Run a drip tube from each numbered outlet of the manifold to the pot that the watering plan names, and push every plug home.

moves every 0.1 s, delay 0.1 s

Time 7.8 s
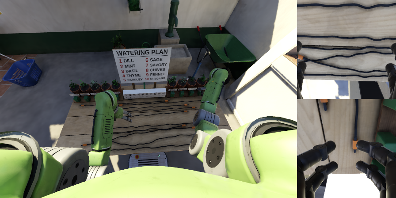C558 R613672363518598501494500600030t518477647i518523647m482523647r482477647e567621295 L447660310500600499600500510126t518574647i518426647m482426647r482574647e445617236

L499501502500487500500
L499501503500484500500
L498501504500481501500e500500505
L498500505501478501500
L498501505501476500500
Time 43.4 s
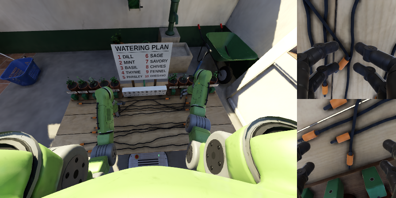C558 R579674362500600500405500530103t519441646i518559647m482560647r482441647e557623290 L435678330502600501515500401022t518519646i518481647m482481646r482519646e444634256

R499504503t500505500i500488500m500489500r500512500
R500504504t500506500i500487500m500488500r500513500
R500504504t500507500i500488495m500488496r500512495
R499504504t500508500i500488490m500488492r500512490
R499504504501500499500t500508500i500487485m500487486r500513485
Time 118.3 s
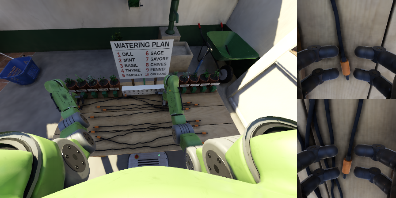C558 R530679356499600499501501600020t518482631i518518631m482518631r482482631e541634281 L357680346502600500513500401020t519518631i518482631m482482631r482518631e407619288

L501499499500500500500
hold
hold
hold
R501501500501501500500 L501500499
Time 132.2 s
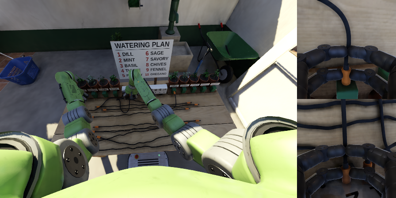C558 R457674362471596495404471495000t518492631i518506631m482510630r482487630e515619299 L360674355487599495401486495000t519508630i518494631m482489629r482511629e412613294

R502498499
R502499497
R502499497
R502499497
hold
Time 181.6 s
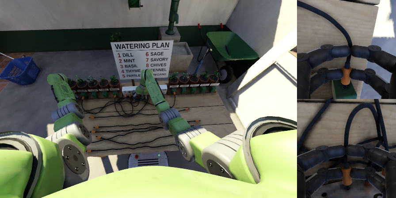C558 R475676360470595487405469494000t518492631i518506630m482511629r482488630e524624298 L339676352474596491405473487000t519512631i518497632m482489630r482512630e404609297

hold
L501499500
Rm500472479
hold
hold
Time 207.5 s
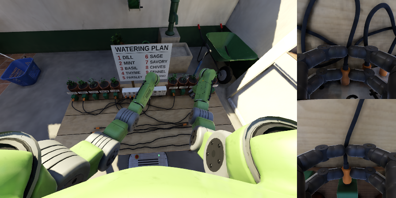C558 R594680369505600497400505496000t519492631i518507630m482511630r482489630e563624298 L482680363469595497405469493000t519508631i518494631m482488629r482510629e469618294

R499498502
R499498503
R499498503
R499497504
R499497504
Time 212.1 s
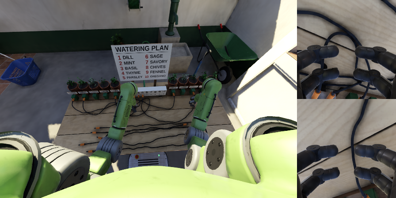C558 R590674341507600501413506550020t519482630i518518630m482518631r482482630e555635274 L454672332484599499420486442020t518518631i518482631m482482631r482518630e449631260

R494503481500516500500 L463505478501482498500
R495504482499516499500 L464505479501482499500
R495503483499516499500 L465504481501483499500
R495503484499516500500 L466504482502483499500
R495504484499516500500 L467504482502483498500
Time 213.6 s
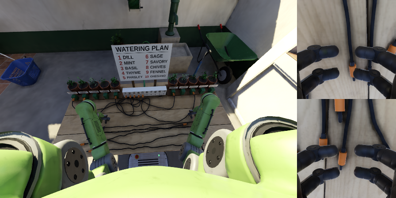C558 R584683318504600492479508597020t519482630i518518630m482518631r482482630e548641257 L410683306499600494495494400020t518518631i518482631m482482631r482518630e446638244

R499506492500509501500 L489506492499491499500
R499503494500506501500 L493504495499494500500
L497502497500497500500
R500500499
hold
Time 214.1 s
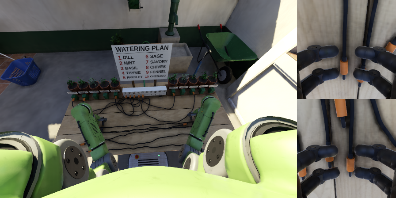C558 R583685315501600492491508599020t519482630i518518630m482518631r482482630e547642255 L406685304501600494507493400020t518518631i518482631m482482631r482518630e445639244

R500500499
R500500499 L501500500
R499502500 L501502500
R499503502499501500500 L501504500
R499504502 L501505500500500501500
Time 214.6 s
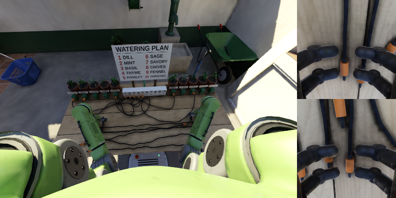C558 R583686316501600491491509599020t519482630i518518630m482518631r482482630e548643256 L406686304501600494507494400020t518518631i518482631m482482631r482518630e445639244

R499505501500501499500 L501506500
R499506500 L500506500
R500506500 L500506499
R500506499 L501506498500499500500
R500506498 L500505499
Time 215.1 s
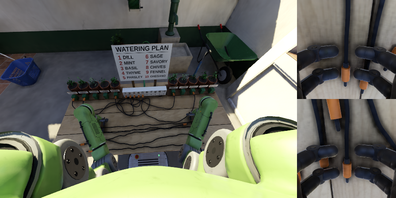C558 R583689316502600491492509599020t519482630i518518630m482518631r482482630e547643255 L406690304500600493507493400020t518518631i518482631m482482631r482518630e446640244

R500504498 L500503499
R500502499 L500502499
hold
hold
hold
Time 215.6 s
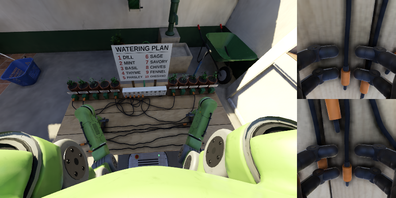C558 R583690316502600491492509599020t519482630i518518630m482518631r482482630e547644255 L406691304500600493508493401020t518518631i518482631m482482631r482518630e446641244

hold
Rt500504500i500496500m500495500r500505500 Lt500495500i500505500m500505500r500495500
hold
Rt500504500i500496500m500495500 Li500505500m500505500r500495500
Rt500503500i500496500m500495500r500504500 Lt500497500i500505500m500505500r500495500
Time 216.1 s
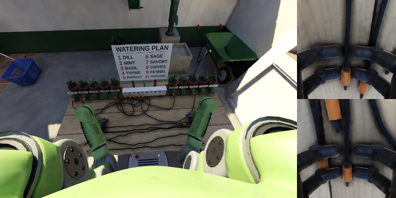C558 R583690316502600491492509599014t519485630i518515630m482515631r482486630e547644255 L406691304500600493507493401012t518514631i518486631m482486631r482515631e446641244

Rt500503500i500496500m500495500r500504500 Lt500497500i500505500m500501500r500499500
Rt500503500i500496500m500500499r500499500 Lt500497500i500505500r500501500
Rt500503500i500496500m500501499r500499500 Lt500496500i500505500
Rt500504500i500496500 Lt500496500i500505500
Ri500496500 Lt500495499i500506499
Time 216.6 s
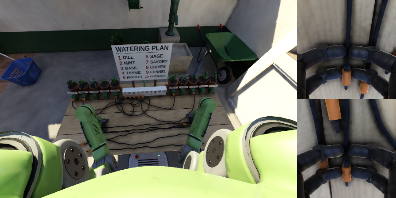C558 R583690316502600491492509599004t519490630i518510630m482513630r482486631e547644255 L406691304500600493507493401003t518510631i518491631m482487631r482515631e446641244

Rt500504500i500495500 Lt500495499i500506499r500499500
Rt500504500i500495500 L500500499t500495496i500508495m500507496r500492496
Rt500505499i500494499 Lt500488490i500519486m500519488r500481488
Rt500503497i500494496m500495498r500505498 Lt500481484i500528475m500528479r500472479
Rt500509493i500486490m500487493r500513493 Lt501479483i500530473m500529477r500472478
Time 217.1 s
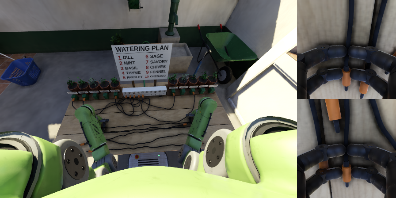C558 R583690316502600491492509599000t519492632i518508632m482513630r482486630e547644255 L406691304500600493507493401000t518508631i518493630m482489630r482512629e446641244

Rt500511491i500483488m500485491r500516491 Li500529475r500473479
Rt500511492m500486492 Lt500480484m500528478
Ri500484490
Rr500514492
hold
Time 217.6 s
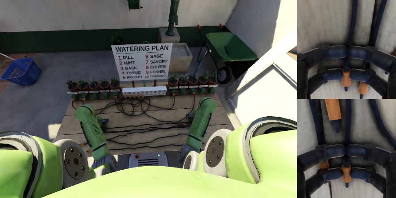C558 R583690316502600491492509599000t519492631i518507631m482511629r482488630e547644255 L406691304500600493507493401000t518508631i518494630m482489629r482512629e446641244

hold
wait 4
R500500500
hold
hold
hold
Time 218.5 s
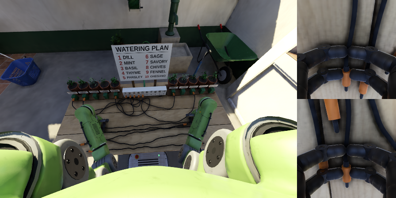C558 R583690316502600491492509599000t519492631i518507631m482511629r482488630e547644255 L406691304500600493507493401000t518508631i518494630m482489629r482512629e446641244

R500494499e502505503 L500494500e499504502
R500488500 L500487500
R500483501t500511492i500483488m500485491r500516491 L500483500
R499481500i500483489m500486492r500515491e501489503 L499482500
R495485499500499500500t500510493i500484490m500487493r500514492 L500486500500502500500e499495503
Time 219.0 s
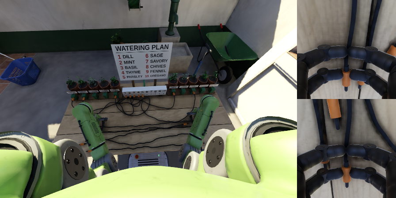C558 R583684317502600491492509599000t519492631i518507631m482511629r482488630e548643256 L406684305500600493507493400000t518508631i518494630m482489629r482512629e445639244

R489488499501497499500 L501490500500503500500
R479492500502494498500 L502495501501506501500
R471492501504492497500 L502495502501509502500
R464493501505490496500 L502495503501511502500
R461493501505489496500 L502495503502512502500
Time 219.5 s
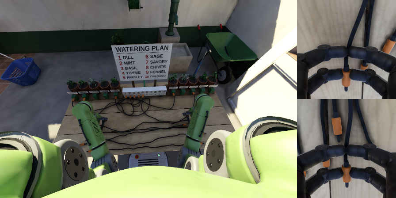C558 R571680317507600497481505598000t519492631i518507631m482511630r482488630e545643250 L407681306497600495495495400000t518508631i518494630m482489629r482512629e445639244

R460494502504488498500 L503496504502513502500
R461495503504488499500t500512491i500481487m500484490r500517490 L503497505502514502500
R461497502505488500500t500514489i500479484m500481487r500520487 L501497506501515502500
R459498502505487501500t500514490i500479485m500482488r500519488 L501497506501515501500
R455498502504485501500m500481488r500520488 L500497507501515501500
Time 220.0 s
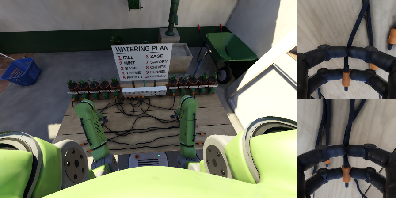C558 R551678319511599507460498592000t519492631i518507630m482511630r482488630e544644243 L408680309493600499470497405000t518508631i518494630m482489629r482512629e446639244

R452498503504484502500t500516488i500476482m500478485r500523485 L499497508501515500500
R451499503504484502500t500518486i500474479m500476482r500525482 L499497510500516500500
R451500504504483502500t500519484i500472476m500474479r500528479 L499497512500518499500
R452499504504482503500t500520483i500471474m500473478r500529477 L499497514501519499500
R455498505503481503500i500470475 L498499516501520499500
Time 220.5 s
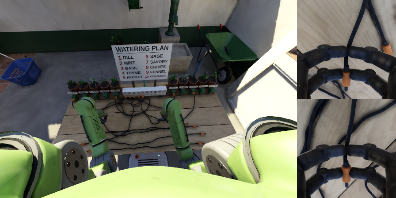C558 R526678321506599516435492576000t519493631i518507630m482511629r482488630e546645244 L407679315493600501443497418000t518508631i518494631m482489629r482512629e444638248

R459498505502482503500r500529478 L499499518501520499500
R463498507502482503500 L499498518501520499500
R470499510501483503500 L499497518501519499500
R474499513500483504500t499518485i500472477m500475481r500526480 L499497518501518499500
R476499517499483505500t499515489i500476482m500479486r500522485 L499498517501516499500
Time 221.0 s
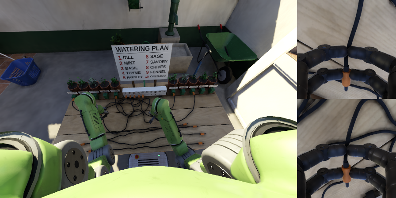C558 R508677326496598518415487552000t519493631i518507631m482511629r482488630e544645252 L407678325496600504418499442000t518508631i518494631m482489629r482512629e441637255

R477499519499482507500t499512492i500481487m500484490r500517490 L498499517501515499500i500529474
R480500521498482507500t499513491i500479486m500482489r500519489 L498500517500514499500m500529478
R482501522498483507500t499511492i500482488m500485491r500516490 L498502517500514499500r500472479
R486500523498485507500 L498500520499514500500
R490499523498486506500 L498500521499513500500
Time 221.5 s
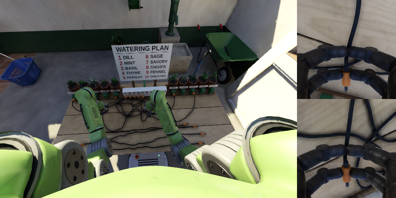C558 R497678337481598510406479525000t519493631i518507631m482511630r482488630e538643264 L406679334499600504406501465000t518508631i518494631m482489629r482512629e437635264

R494499524498487505500i500483489r500516491 L499500522498513500500
R495500525498487505500t500511492i500483489m500486492r500515491 L499501522498513499500
R496502526497488504500t500512491i500482488m500485491r500517490 L499501521498512500500
R497502527497488504500t500512492r500516491 L499501519498510500500
R497503525497489503500t500513490i500480486m500483489r500518489 L499501517498509500500
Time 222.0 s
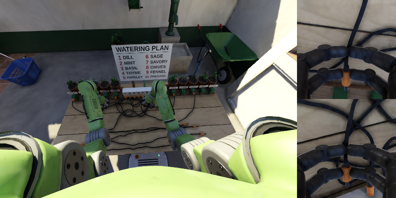C558 R494678348473596501404473506000t519492632i518507631m482511630r482488630e535640276 L405679344500600500401500484000t518508631i518494631m482489629r482511629e434632273

R498502522498491503500t500515488i500478483m500480486r500521486 L499500514499508500500
R498501516499494502500t500517486i500475480m500478484r500523483 L500500510499506500500
R500501510499496501500t500519485i500473478m500475482r500526481 L500499506
R501500505m500476482 L501499502500501500500
R501499501t500515489i500478484m500480487r500521487 L501499499
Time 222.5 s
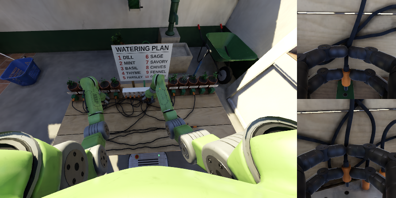C558 R493680357470595493405469495000t519492632i518507631m482511630r482488630e533635289 L404680350501600497400500495000t518508631i518494631m482489629r482511629e432629281

Rt500511492i500483489m500486492r500515491
hold
hold
hold
hold
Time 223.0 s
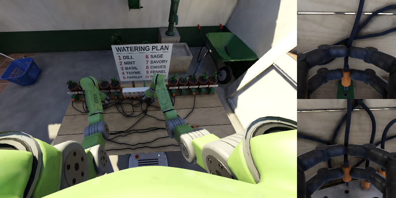C558 R493680357470595494405469495000t519492632i518507632m482511630r482488630e533635289 L404680350501600497400500495000t518508631i518494631m482489629r482511629e432629281

L501499499
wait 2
L501499499
L501499500
L501500501
R501499500501500500500 L501500502
R502499501502501501500 L501500502
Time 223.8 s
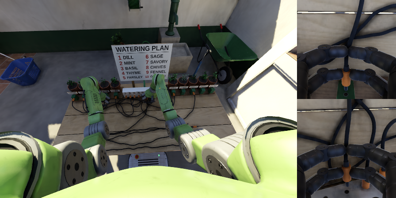C558 R493680357470595494405469495000t519492632i518507632m482511630r482488630e533635289 L405680351501600497400500495000t518508631i518494631m482489629r482511629e432629281

R502499502502501501500 L501499503501500500500
R502499502502501500500 L501499503
R501499503 L501498503
R500500504 L501499503
R500500505 L501499503
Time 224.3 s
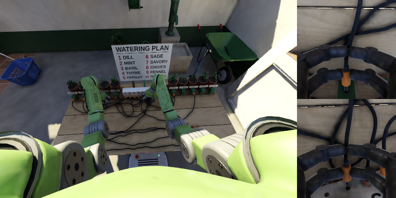C558 R493679359469595497405469495000t519492632i518507632m482511630r482488630e533635289 L405680353501600498400501495000t518508631i518494631m482489629r482511629e431628282

R501500505 L501499504
R501500504 L500499504
R501500503 L501499504
R501499503t500514490i500480486m500483489r500518489 L501499503
R501499504t500515488i500477483m500480486r500521486 L501499503
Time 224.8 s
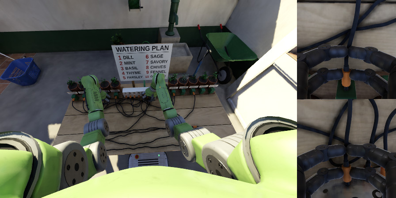C558 R493680362469595497405469495000t519492632i518507632m482511630r482488630e533634291 L405681355501600498400501495000t518508631i518494631m482489629r482512629e431627284

Rt500517486i500475480m500477484r500523483
Rt500519485i500472477m500475481r500526481 L501499502
R501499501t500521483i500470474m500472478r500528478
Rt500521482i500469473m500471477r500529477
R501499500
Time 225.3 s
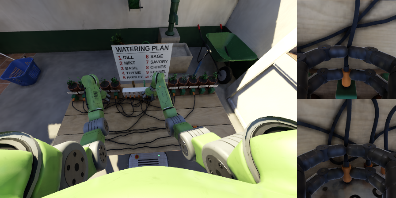C558 R493680363469595497405469495000t519493632i518507631m482511630r482488630e533633292 L405680356501600498400501495000t518508631i518494631m482489629r482512629e431627285

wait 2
R501499501
R501499502
R501499503
R501499504
R501498504
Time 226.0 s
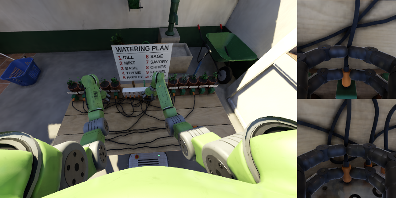C558 R493680363469595497405469495000t519493632i518507631m482511630r482488630e533633293 L405680356501600498400501495000t518508631i518494631m482489629r482512629e431627286

R501498505
R501499506
R501498506
R501498507
R500498507
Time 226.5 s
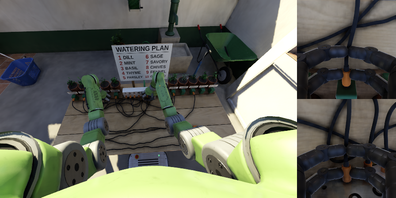C558 R493680364469595497405469496000t519493632i518507631m482511630r482488630e533632294 L405680356501600498400501495000t518508631i518494631m482489629r482512629e431627286

R501498506
hold
hold
R501498504
R501498502
R502498499
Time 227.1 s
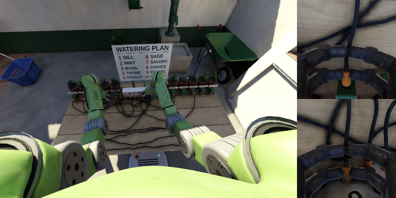C558 R492680365469595497405469496000t519493632i518507631m482511630r482488630e532632295 L405680356501600498400501495000t518508631i518494631m482489630r482512629e431627286

R502499497
hold
R501499497t500521483i500470475m500473479r500528478
hold
R501499497t500521482i500469473m500471477r500529477
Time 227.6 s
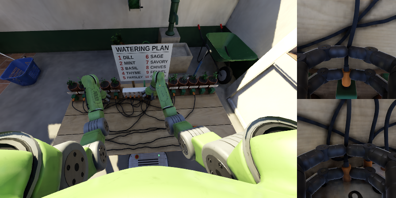C558 R493680364469595497405469495000t519493632i518507631m482511630r482488630e533632293 L405680355501600498400501495000t518508631i518494631m482489629r482512629e431627284

hold
L501499500
L501499502
L501498503
Rr500529476 L501498503
L501498504
L501498504
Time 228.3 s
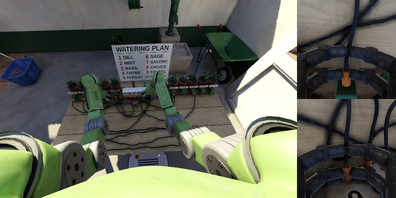C558 R493680364469595497405469495000t519493632i518507631m482511630r482488631e533632293 L405681356501600498400501495000t518508631i518494631m482489629r482512629e431627285

L501498505
L501498506
L501497506
L501497507
L501498506
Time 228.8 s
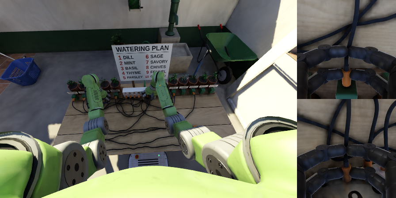C558 R493680364469595497405469495000t519493632i518507631m482511630r482488631e533632294 L405680358501600498400501494000t518508631i518494631m482489629r482512629e431626287

L501498505
hold
hold
L501498503
L501498501
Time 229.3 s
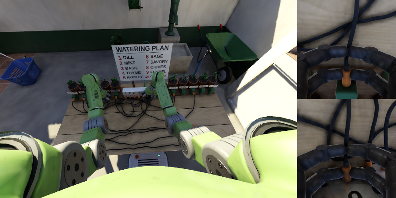C558 R493680365469595497405469495000t519493632i518507631m482511630r482488631e532632294 L405681358501600498400501494000t518508631i518494631m482489629r482512629e430626287

L501498498
L501499497
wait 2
Rt500520483i500471475m500473478r500528478 Lt501481484i500527477m500527480r500473481
Rt500511490i500482485m500482487r500518487 Lt501489491i500516487m500517489r500483490
Rt500497497i500501496m500498497r500503497 Lt501503497i500498497m500502498r500498498
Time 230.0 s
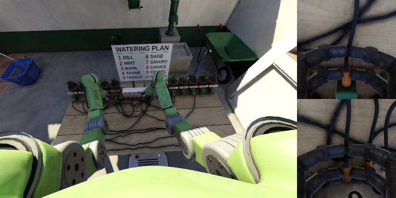C558 R493680364469595497405469495000t519492632i518507632m482511630r482488631e533633292 L405680357501600498400501495000t518508631i518494631m482489630r482512629e431626286

Rt500490499i500510499m500507500r500494500 Lt500509499i500488500m500493501r500506501
Rt500489499i500512499m500508500r500493500 Lt500510500i500486500m500492501r500507501
Rt500491501i500511501m500508501r500493501 Lt500508501i500488501m500492501r500507502
Rt500497501i500505501m500504501r500496501 Lt500503501i500495501m500496501r500504502
Rm500501500r500499500 Li500500501m500499500r500500501
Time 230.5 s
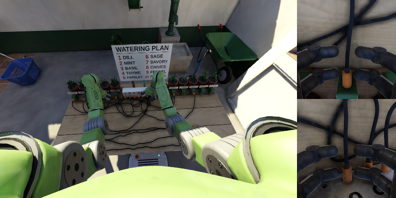C558 R493680364469595497405469495021t519481630i518518630m482519630r482482631e533633292 L405681357501600498400501495022t518519630i518481630m482481631r482519631e431627286

R502496499t500501500i500499501m500499500r500501500 L500495499t500499500m500501500r500499500
R505486498i500499500 L500486499i500501500
R510479495501502500500 L501480496501498501500
R517481488502506497500 L501483489501494502500
R524487480503509495500 L501490480501490502500
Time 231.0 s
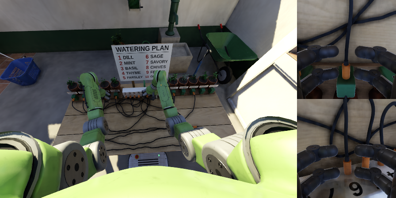C558 R496673361471596500404471498020t519482630i518518631m482519631r482482631e534634290 L405675355500600499400499491020t518518630i518482631m482482631r482519631e431626284

R529491472504510494500 L500494472502487502500
R532495468504511493500 L499497467503485503500
R533498468503512493500 L499499467502484503500
R533499470501513494500 L499499470501484502500
R534501472499514495500 L499500474500485501500
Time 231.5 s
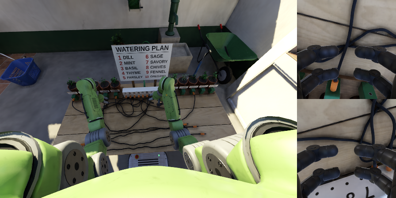C558 R512671348482598511403480517020t519482630i518518631m482518631r482482631e539641273 L404673341495600502406496466020t518518630i518482631m482482631r482519631e435632271

R535502475498515496500 L498501476499485501500
R535504476497516496500 L498502476498484501500
R535504477497516496500 L499502476499484500500
R536504478497516496500 L500501477499484500500
R536504478497516496500 L500501478499485501500
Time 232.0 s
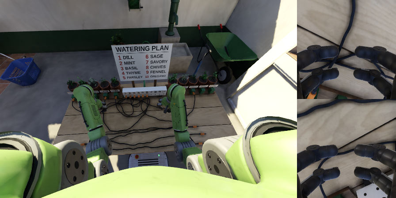C558 R528672337490599511410486540020t519482630i518518631m482518631r482482631e543642262 L403674330494600500418495444020t518518630i518482631m482482631r482519631e437634263

R536504479498516496500 L500502478499485501500
R536505480498516496500 L500503479499484501500
R536507481497516497500 L499503479499484501500
R534507481497516497500 L499503480499485501500
R532507481498516496500 L499503480499485500500
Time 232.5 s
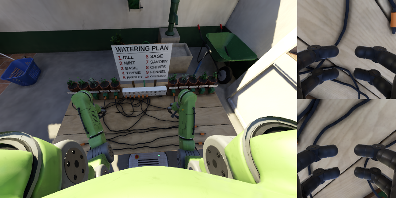C558 R549675326498600509426493567020t519482630i518518631m482518631r482482631e545643251 L402675318492600497439493421020t518518630i518482631m482482631r482519631e440636255

R530507481498515496500 L499503480499484500500
R529507482498515496500 L499504480499484501500
R527506483497515497500 L500505481499485501500
R525506483497516500500 L500505481498485500500
R524506483498516502500 L499506480498484499500
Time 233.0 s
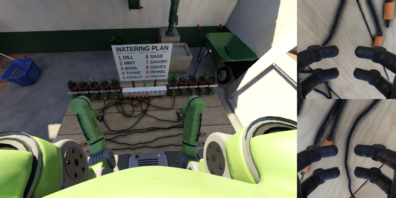C558 R563678317504600504447499585020t519482630i518518631m482518631r482482631e543643246 L402678308493600493463491408020t518518630i518482631m482482631r482519631e443638249

R523507483498515503500 L499506481498484498500
R522508483498515504500 L499507481498485498500
R521509484498515504500 L499509482498485498500
R521510485498515504500 L499510483498485498500
R518509487498513503500 L500509485499487498500
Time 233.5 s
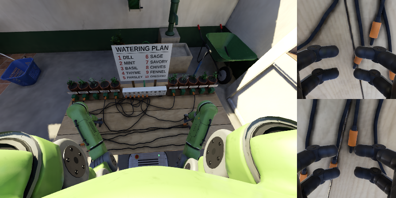C558 R574683309497600501472499596020t519482630i518518631m482518631r482482631e542644245 L402682299499599489489489401020t518518630i518482631m482482631r482519631e445639245

R515507489498511503500 L500508487499489499500
R511506492499509502500 L500506490499491499500
R508503495499506501500 L500504493499494499500
R504501497
L500500498500499500500
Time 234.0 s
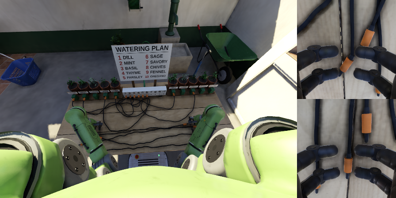C558 R579685306493600499485500599020t519482630i518518631m482518631r482482631e542644246 L402685295503599488502488401020t518518630i518482631m482482631r482519631e446640243

hold
hold
R499500499501500500500 L500501499500500499500
R498500500502499500500 L500502498
R498501500502498500500 L500504498500501498500
R497503500502497499500 L500505498500501498500
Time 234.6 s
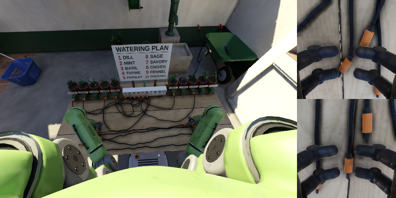C558 R579685306494600500485499599020t519482630i518518631m482518631r482482631e541644245 L402685294504599488503488401020t518518630i518482631m482482631r482519631e446640243

R498504500503497499500 L500506498500501498500
R498505500503498500500 L500507497500500498500
R499507499502499500500 L501507498
R499508499501499500500 L501507499
R500507500 L500505500
